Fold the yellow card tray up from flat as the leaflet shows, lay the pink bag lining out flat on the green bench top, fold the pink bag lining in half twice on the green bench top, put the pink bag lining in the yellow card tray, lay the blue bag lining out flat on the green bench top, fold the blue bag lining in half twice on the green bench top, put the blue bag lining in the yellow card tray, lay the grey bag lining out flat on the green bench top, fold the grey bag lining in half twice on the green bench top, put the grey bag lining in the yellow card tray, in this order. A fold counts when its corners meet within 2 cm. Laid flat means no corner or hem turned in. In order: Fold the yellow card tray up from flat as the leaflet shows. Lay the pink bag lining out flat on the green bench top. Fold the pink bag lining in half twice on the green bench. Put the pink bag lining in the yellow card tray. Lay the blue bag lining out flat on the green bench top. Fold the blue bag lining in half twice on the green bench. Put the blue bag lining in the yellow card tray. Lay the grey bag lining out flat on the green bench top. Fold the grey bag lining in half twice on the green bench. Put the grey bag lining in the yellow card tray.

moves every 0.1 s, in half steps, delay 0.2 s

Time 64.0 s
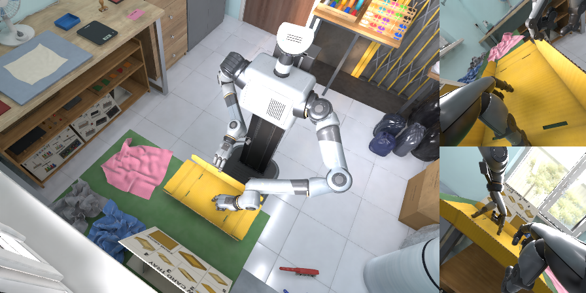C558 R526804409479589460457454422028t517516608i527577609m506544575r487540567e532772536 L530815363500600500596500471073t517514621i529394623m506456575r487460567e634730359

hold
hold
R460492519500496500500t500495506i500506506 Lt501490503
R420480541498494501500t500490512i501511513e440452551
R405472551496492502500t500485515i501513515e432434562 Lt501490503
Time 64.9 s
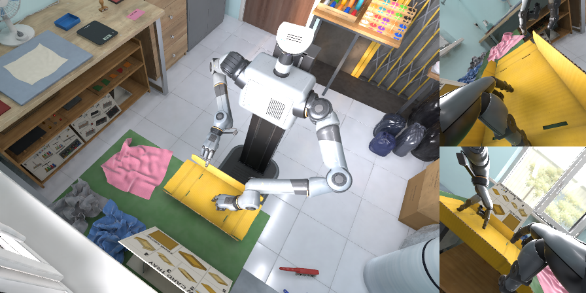C558 R505800421480587456463451421051t517501623i528591625m506544575r487540567e518756550 L530815363500600500596500472071t517513622i529394623m506456575r487460567e634730359

R449526454
R456506423501500502500e422538436
R463486411e410530426
R487476409e423530420
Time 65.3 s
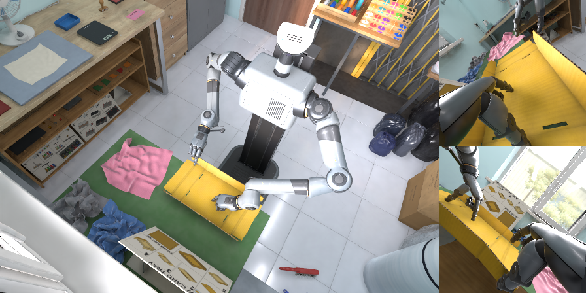C558 R492804418481587454465450421053t517499624i528593625m506544575r487540567e509759544 L530815363500600500596500472071t517513622i529394623m506456575r487460567e634730359

R515472408t500501500e450538415
R544480416e480546418
R564490431t500502500e507550428
R579504453e529546446
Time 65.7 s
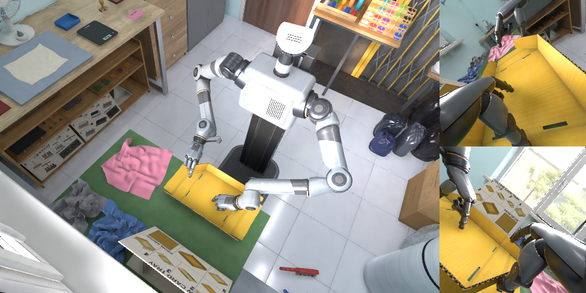C558 R494798396480587454466450420054t517499623i528593625m506544575r487540567e497767526 L530815363500600500596500472071t517513622i529394623m506456575r487460567e634730359

R577506471e534536465
R523478493 Lt501491503
R460448504
R423444493500494500500
